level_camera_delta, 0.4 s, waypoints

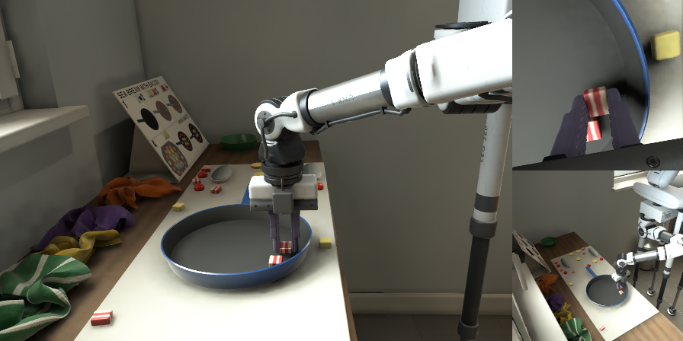R 31 353 648, 0 100 0, 99 0 -10, 21. Base. Camera 391, -2 31 95, 100 6 0

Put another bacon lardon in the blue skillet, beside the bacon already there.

R500508500500500500506 B500500500
